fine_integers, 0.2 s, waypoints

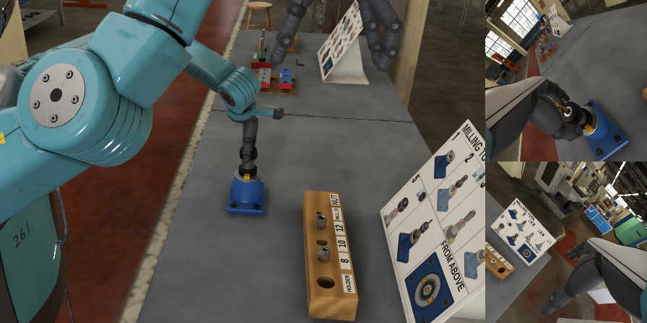R 563 -104 530, 0 0 -100, 100 0 0, 96, tips 15 -12 123, 21 106 124, 4 106 125. L 498 414 141, 0 0 -100, -12 -99 0, 58, tips 15 -10 124, 22 -84 126, 4 -84 125. Base. Camera 450 -661 691, 3 88 -48, 100 -2 3
56349,-10378,52965,22196,22220,-8,9600,1502,-1201,12308,2122,10562,12426,404,10632,12533,49818,41365,14092,31335,-1922,60,5837,1544,-1031,12434,2155,-8381,12559,364,-8356,12532,0,0,0

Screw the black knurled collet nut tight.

56370,-10394,52943,22204,22223,-9,9600,1500,-1198,12309,2123,10560,12426,403,10630,12534,49866,41295,14092,31424,1642,-21,5902,1552,-1007,12433,2154,-8484,12558,365,-8375,12535,-2,1,0
